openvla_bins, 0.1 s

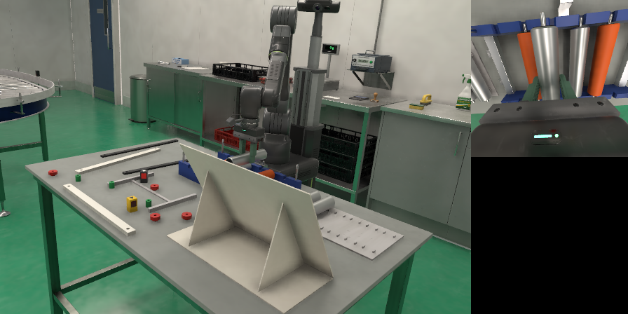R 42 4 1448, -5 95 31, -70 -25 66, 39. Base. Camera 569, 6 -95 -31

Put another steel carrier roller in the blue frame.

126 135 131 128 128 128 56 128 128 128
